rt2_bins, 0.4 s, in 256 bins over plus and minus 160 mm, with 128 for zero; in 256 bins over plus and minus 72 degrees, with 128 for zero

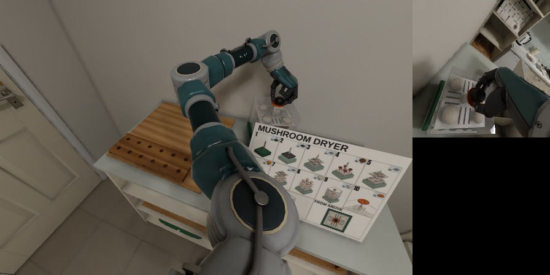R 16 -735 253, 0 0 -100, -100 2 0, 32, tips 11 23 124, 26 68 125, 7 71 126, -10 43 56, -22 42 51. Base. Head -68 45. Camera 82 -83 613, 26 -65 -71, -93 -37 0

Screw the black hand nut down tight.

0 129 129 128 128 127 197 131 130 122 128 126 136 128 128 132 128 128 126 132 128 127 132 128 128 128 128 128
